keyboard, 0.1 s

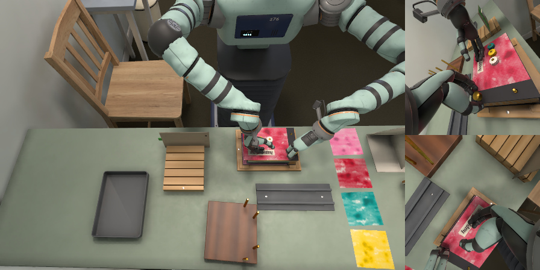R 171 791 341, 80 57 -19, -55 82 13, 35, tips 12 15 104, 20 63 105, 5 63 105. L 271 807 335, 1 100 0, 86 -1 51, 25, tips 12 -21 104, 20 -59 105, 5 -58 105. Base. Camera 883, -5 89 45, 100 5 0

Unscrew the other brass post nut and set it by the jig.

R> z5 L> a1 r1 s1 e12 x1 thumb 0 -1 0 index 0 1 0
